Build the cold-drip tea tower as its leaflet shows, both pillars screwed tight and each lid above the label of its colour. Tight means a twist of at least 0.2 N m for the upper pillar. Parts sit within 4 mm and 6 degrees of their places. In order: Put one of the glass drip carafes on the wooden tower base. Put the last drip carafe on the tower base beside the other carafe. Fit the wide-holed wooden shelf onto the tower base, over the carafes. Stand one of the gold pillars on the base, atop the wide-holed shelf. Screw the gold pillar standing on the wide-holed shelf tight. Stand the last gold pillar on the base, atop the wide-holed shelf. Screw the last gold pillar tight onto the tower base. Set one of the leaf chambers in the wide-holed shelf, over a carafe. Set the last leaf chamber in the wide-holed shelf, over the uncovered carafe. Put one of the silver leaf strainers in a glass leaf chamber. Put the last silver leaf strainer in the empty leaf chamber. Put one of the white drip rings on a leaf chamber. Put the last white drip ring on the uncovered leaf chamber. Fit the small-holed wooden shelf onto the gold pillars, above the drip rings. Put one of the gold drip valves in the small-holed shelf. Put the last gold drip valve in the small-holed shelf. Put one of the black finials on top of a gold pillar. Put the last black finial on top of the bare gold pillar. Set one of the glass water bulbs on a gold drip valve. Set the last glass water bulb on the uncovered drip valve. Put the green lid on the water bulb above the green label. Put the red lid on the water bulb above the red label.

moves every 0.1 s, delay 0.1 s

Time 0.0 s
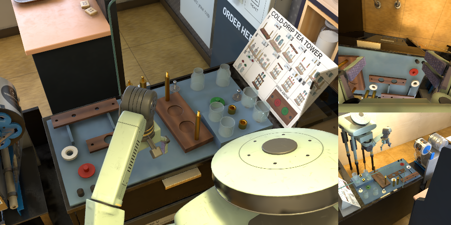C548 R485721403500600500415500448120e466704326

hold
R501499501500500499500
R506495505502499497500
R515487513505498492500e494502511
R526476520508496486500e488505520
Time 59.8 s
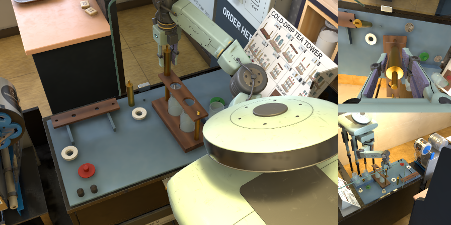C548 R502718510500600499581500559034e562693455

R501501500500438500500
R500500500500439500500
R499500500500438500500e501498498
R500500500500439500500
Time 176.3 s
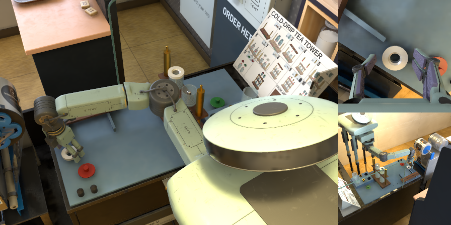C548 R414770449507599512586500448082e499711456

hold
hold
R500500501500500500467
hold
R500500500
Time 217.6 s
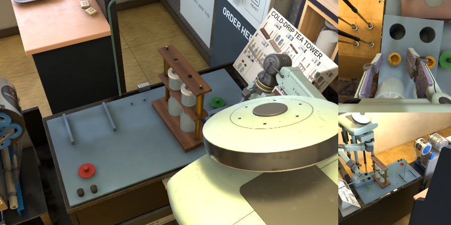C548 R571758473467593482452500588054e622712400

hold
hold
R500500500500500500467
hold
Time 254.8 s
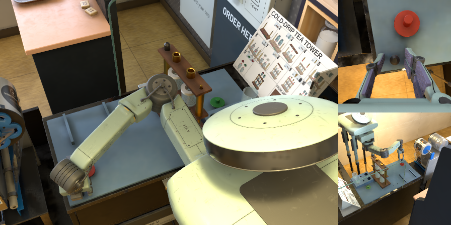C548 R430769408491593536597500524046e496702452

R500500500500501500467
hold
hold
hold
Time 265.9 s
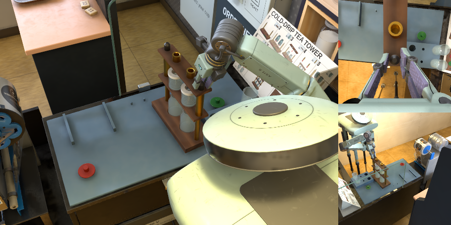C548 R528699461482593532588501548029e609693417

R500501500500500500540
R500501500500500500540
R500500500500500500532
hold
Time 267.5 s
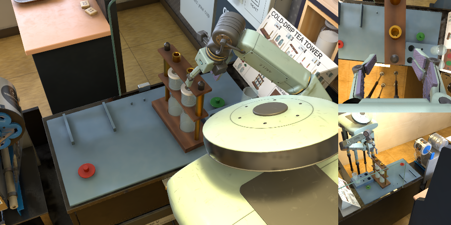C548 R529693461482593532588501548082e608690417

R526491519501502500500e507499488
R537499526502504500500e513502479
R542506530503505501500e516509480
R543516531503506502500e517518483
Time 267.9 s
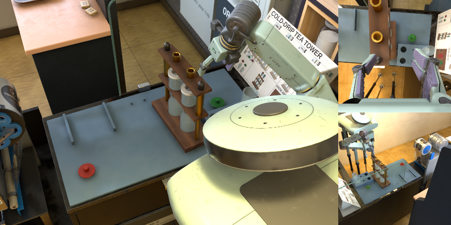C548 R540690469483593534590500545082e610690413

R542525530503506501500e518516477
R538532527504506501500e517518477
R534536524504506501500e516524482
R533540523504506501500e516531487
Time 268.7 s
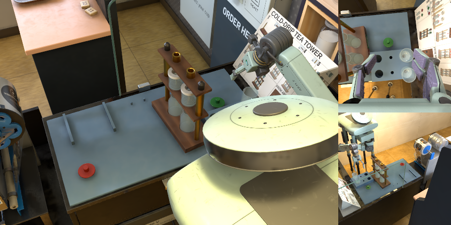C548 R571718491486588545596501528082e622710400

R524542517502504500500
R516536512502503500500
R508525506
R502512501
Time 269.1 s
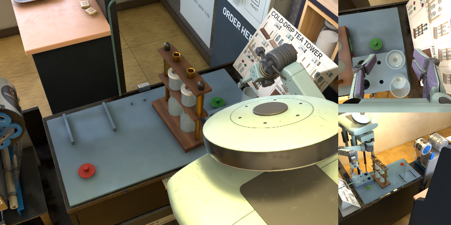C548 R579734497488587548597500524082e625721397

R501505500
hold
hold
R499506500
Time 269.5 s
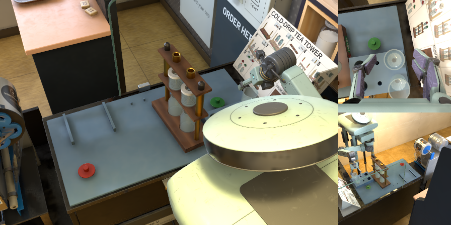C548 R580736497488587549597500523082e625723396

R499513500
R499520500
R499523500
R500523500
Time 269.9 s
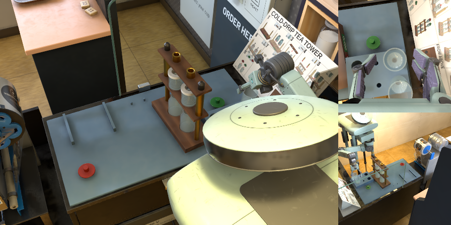C548 R579742497488587549597500524082e625726395

R500520500
R500512500
R500504500
hold
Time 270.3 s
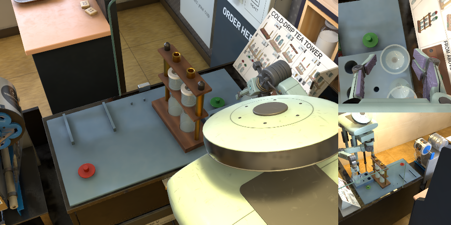C548 R579749497488587549597500523082e626731394

hold
R500500500500500500467
hold
hold
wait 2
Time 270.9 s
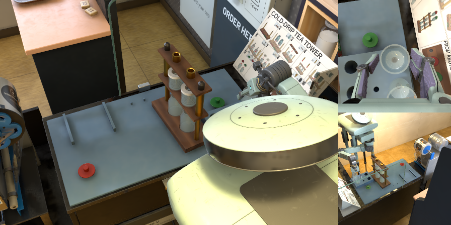C548 R579749497488587549597500523067e626731394

hold
hold
hold
R500496500499500500492
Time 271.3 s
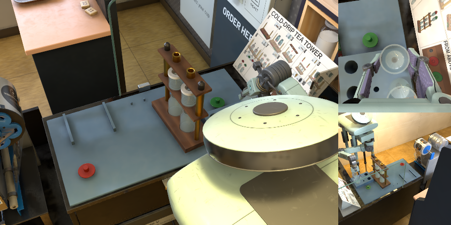C548 R579749497488587549597500523056e626731394

R500489500
R500480500500500500500
R500473500
R499467499
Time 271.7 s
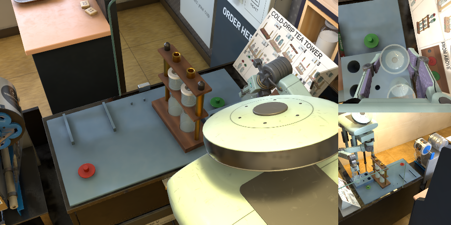C548 R579745497488587548597500524056e625728395

R496462498
R490457494500499500500
R482452491500498500500
R475451487500495500500
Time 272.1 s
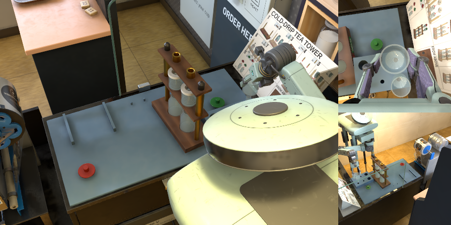C548 R577730496488587548597500524056e624719397

R471453485500491500500
R468454483500489500500
R467455483500489500500
R465455482500489500500
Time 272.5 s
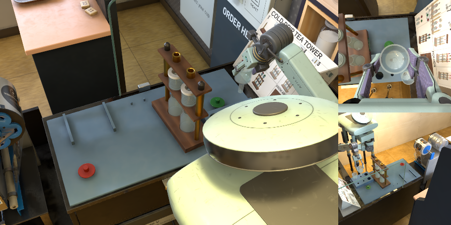C548 R566710490483587547594500534056e621707401

R466457483500489500500
R467457483500489501500
R466457482500488501500
R464456482500488500500e479479524
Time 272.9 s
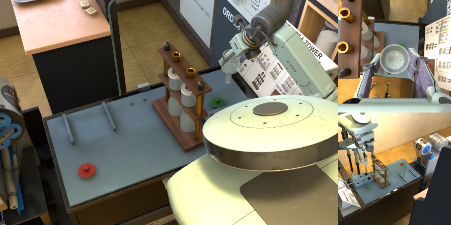C548 R552691483476587543588500548056e615696407

R464457483500489500500e474487538
R462459486500489500500e467493548
R460463490500490500500e460493550
R460473494500492500500e461492542
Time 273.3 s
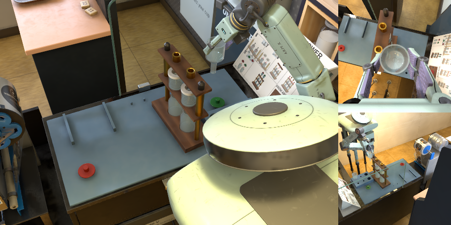C548 R537673476469587539578500562056e605689420

R464488500500495500500e472493526
R474501503e487496510
R487511502500499501500e502502500
R496513501e507506497
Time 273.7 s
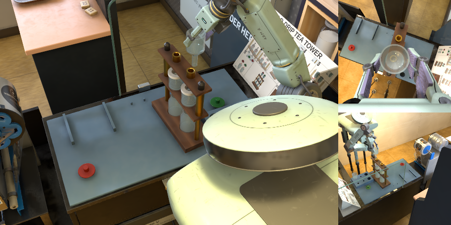C548 R522667475466587536573500568056e593686433

hold
hold
hold
hold
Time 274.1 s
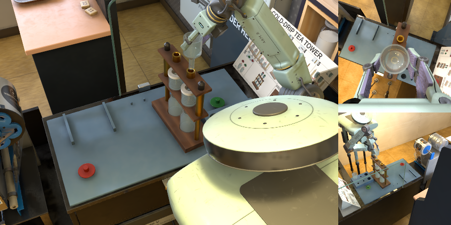C548 R521670475465587536573501569056e594688432

R501501499
R501503499500500499500e505499495
R501505499e506498493
R500505499
R500505499
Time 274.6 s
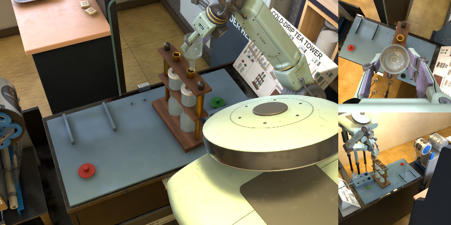C548 R521671475466587536573500569056e596687430

R500505500
R500505500
R500500500500500500500
R500498501
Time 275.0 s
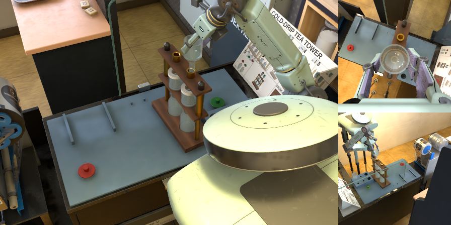C548 R522672475466587536573500569056e597688430

hold
hold
R500500499
hold
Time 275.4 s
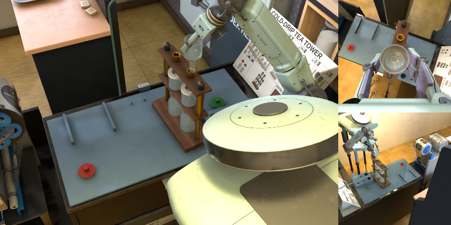C548 R522672475466587536573500569056e596687430

hold
R500496500
R500492500e494498505
R500492500e494500506
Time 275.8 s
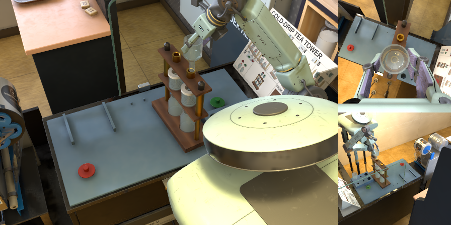C548 R522672475466587536573500569056e596687430

R500497500
hold
hold
R500500502
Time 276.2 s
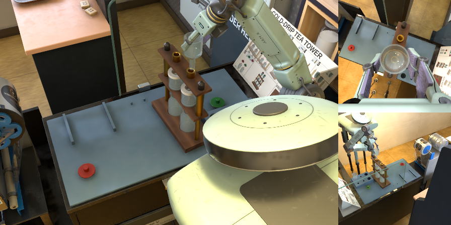C548 R521670475466587536573500569056e595687431

R500500510
R500500519
R500500527
R501500528e494495502
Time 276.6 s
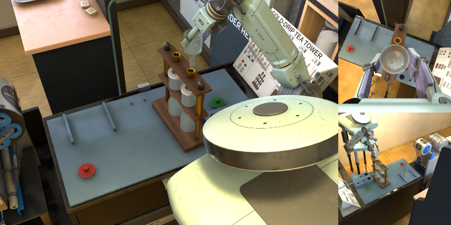C548 R522670480466587536572500569056e593687433

R501499518
R501499506
hold
hold
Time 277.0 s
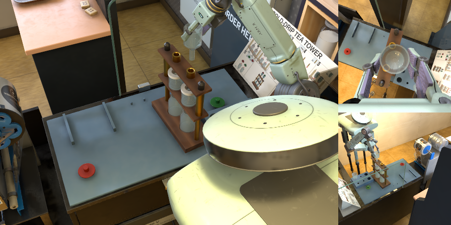C548 R522670487466587536573500569056e592686433

R500498492e500503502
R500496483e501502501
R499494474
R500494471
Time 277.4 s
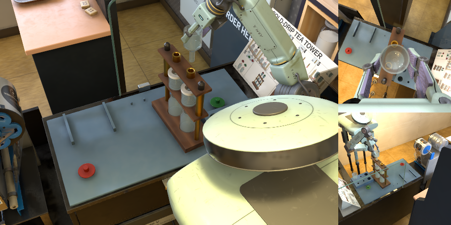C548 R522669482466587536573500569056e592686434

R500500479
R500506492
R500507500
hold
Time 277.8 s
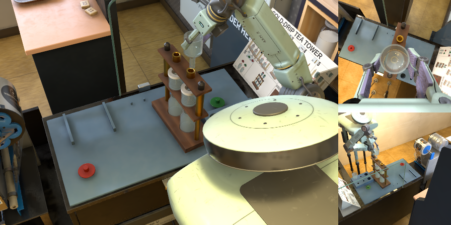C548 R522670475466587536573500569056e594686431

hold
hold
hold
R500502500
R500504499e505500495
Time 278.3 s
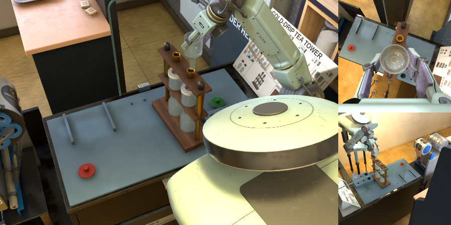C548 R522670475466587536573500569056e595687431

R500505499e506500494
R500505499
R500505500
R500505501
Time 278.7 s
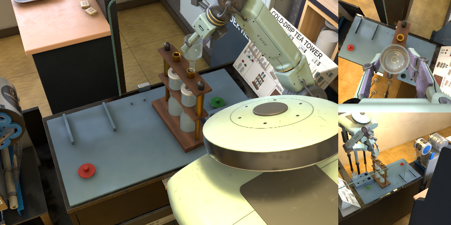C548 R521672475466587536573500569056e596687430

R500505500e504502498
R500506500e505499494
R500505500e505499494
R500504500
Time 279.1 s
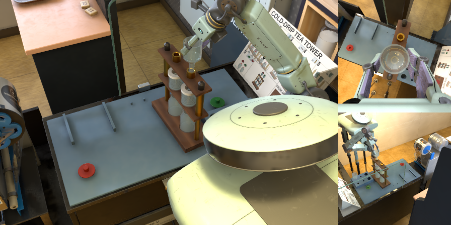C548 R521675475466587536573500569056e598688429

R500505500
R500505500
R501505500
R501505500
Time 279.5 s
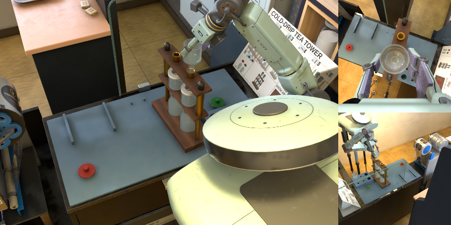C548 R521677475466587536573500569056e599689428

hold
hold
hold
R500501500500500500526
hold
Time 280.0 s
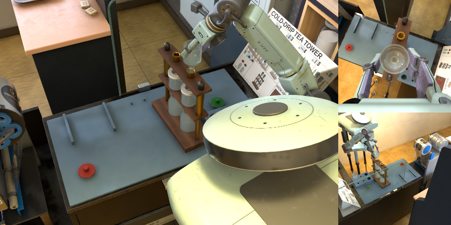C548 R521677475465587536573500569056e599690428

hold
hold
hold
hold
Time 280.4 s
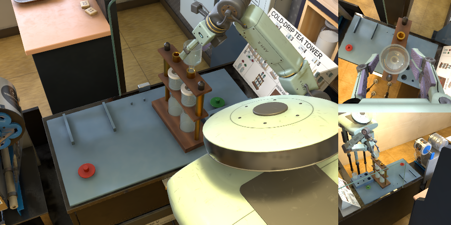C548 R521678475465587536573500569076e600690428

R500498500
R500491500
R500482500
R500475500e485489508
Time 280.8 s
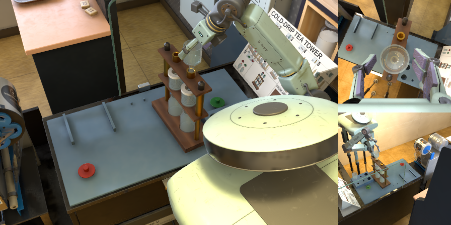C548 R521676475465587536573500569082e599689428

R501474501e481493515
R505480505e484497514
R514487511500502500500e493498506
R526495519500505500500
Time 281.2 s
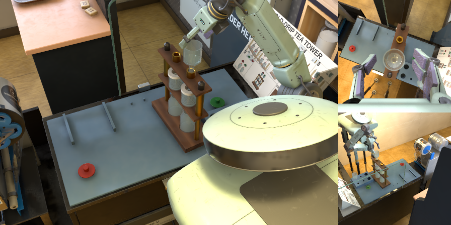C548 R522667476465587536573500569082e593686432

R536501526500510500500
R542505532501516500500
R545506534502521501500e512506492
R545506533502524501500e510506494
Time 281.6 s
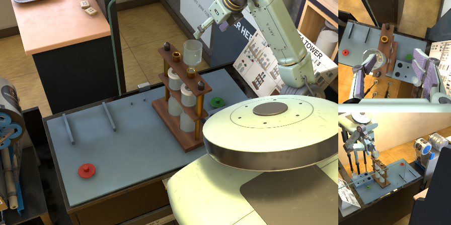C548 R536666486470587540581501558082e596687430

R545506534502525500500e508503493
R546506534502526500500e507500492
R547507532502526500500e505503496
R547509526502525500500e507504496
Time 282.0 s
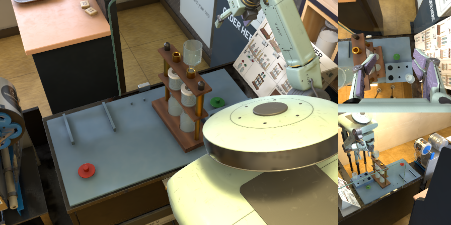C548 R555669500485585550596501527082e599688428

R545512518502524499500e512502487
R539515505502521499500e518500477
R533518490502519499500e522501469
R526522475502520500500e526505464
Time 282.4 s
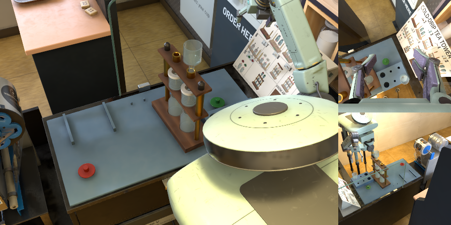C548 R573673507503584553600500495082e603689423

R520526465502522500500e525504460
R515530460502524499500
R512535459501525499500e518503462
R509540463500525500500e513503468
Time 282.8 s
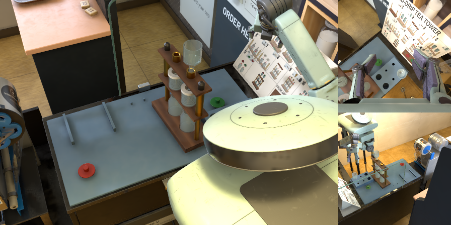C548 R582684494520582553593500464082e613691407

R508547469500526500500e510504475
R505550479500525499500
R503553487500524499500
R501554493500523499500e499499502
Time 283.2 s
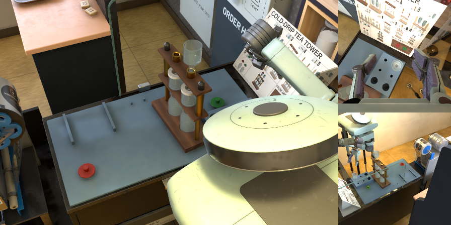C548 R585703481539581544574500433082e618693396

R501555496500521499500e498498505
R500553498500516500500e498500506
R500547500500510500500e500503505
R500535500
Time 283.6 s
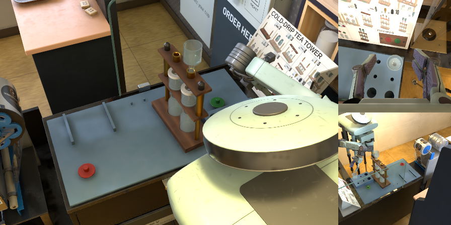C548 R586725479552580531551500414082e617694398

R499521500500501500500
R500509499
hold
R500500500
